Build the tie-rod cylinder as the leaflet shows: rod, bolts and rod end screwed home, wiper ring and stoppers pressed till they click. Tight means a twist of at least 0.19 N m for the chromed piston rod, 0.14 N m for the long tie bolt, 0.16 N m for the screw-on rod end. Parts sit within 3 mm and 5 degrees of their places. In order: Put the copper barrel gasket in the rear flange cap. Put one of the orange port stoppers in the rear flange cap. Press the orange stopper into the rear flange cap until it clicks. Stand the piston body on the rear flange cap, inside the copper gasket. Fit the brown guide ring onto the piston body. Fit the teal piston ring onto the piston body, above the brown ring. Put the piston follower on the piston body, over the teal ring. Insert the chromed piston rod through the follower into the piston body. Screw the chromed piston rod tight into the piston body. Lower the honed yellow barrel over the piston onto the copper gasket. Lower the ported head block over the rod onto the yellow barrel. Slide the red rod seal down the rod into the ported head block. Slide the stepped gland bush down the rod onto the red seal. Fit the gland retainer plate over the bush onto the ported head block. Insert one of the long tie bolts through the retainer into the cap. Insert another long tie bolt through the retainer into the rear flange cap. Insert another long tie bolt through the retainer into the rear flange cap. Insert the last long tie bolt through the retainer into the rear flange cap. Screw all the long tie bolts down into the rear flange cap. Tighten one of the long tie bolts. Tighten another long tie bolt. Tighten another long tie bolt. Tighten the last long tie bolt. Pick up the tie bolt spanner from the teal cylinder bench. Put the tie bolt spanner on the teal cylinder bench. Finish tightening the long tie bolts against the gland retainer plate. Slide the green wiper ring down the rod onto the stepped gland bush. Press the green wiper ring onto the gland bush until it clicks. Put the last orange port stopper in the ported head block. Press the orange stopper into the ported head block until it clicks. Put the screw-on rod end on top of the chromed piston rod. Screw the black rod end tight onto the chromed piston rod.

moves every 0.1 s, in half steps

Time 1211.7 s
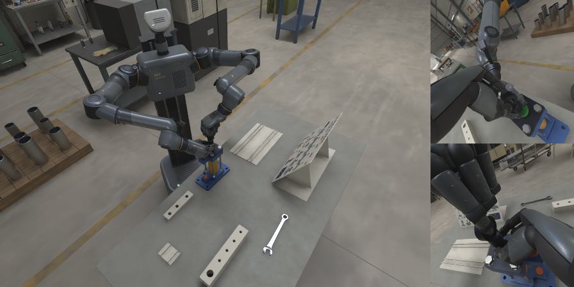C545 R480708453552554566572515432008t517528624i525561624m506545563r486543556e356653466 L480690454494600499593506535009t520471624i525436625m506455564r486457556e535645544

Lt499495499i500506499m500500501r500500501
Lt500501500i500499500m500501503r500501503
Lt499506500i501494500m500501505r500501505
Lt496507500i501494500m500501507r500501505
Lt497509500i501491500m500500506r500501505
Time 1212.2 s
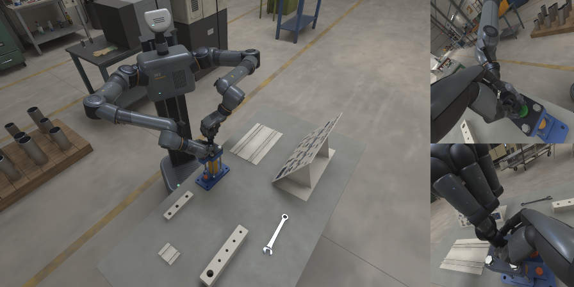C545 R480708453551554566572515432008t516529623i525561624m506545563r486543556e356653466 L480690454494600499594506535013t519474623i525432625m506456569r487459561e535645544

Li500494500m500500505r500501505
Lm500500503r500501504
Lm500500502
hold
L500500498500502498500m500500501r500500501
L500496500
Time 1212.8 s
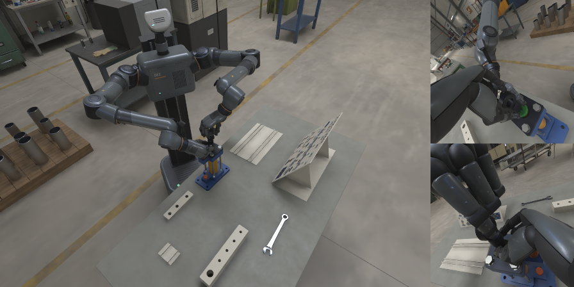C545 R480708453551555566572515432008t516529623i525561624m506545563r486543556e356653466 L480690454495600499594505534022t517480623i526427625m506456574r487460566e535645543

L500490500
L500482500
L500474498
L500472498
L498474500
